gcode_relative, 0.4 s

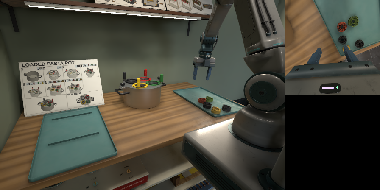R 485 -177 1071, 0 0 -100, -41 -91 0, 68. Base. Camera -141 531 1308, 83 -42 -38, -44 -90 2

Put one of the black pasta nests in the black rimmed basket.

G91 G1 X-37.2 Y-34.0 Z-68.0 A0.0 B0.1 C-4.8 S68.6
